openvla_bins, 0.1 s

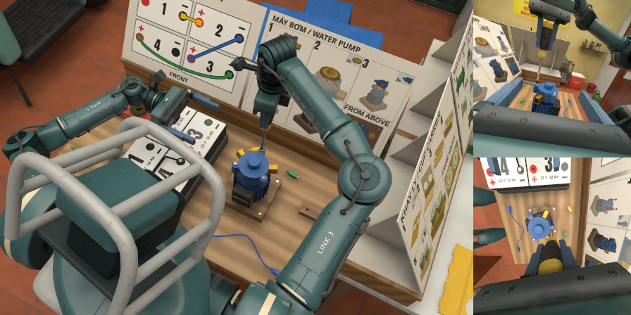R 70 -94 1057, -4 52 85, 31 -80 50, 29. L -85 -87 1130, 88 42 -22, -47 74 -48, 110. Base. Camera 1163, 3 -52 -85

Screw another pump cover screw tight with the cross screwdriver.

128 128 127 128 128 128 0 128 128 128 128 128 128 254 128 128 128
